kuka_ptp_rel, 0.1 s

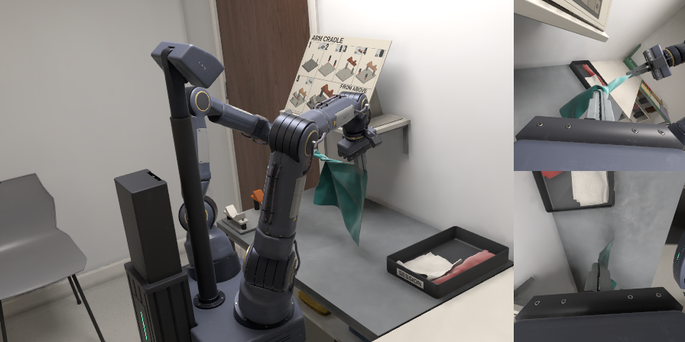R joints -42 15 -19 86 -11 70 114, 466 -83 305, 26 17 -95, -97 0 -26, 2. L joints -29 13 -51 105 67 76 -81, 470 159 298, 37 -88 -31, -67 -48 57, 2. Torso joints 430. Base. Camera -540 -1269 913, 46 82 -35, 85 -52 -11

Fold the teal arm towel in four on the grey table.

R: GRIP(1.2)
L: PTP_REL {A1 0.22, A2 0.25, A3 0.03, A4 -0.01, A5 0.16, A6 0.30, A7 0.20}
L: GRIP(1.0)
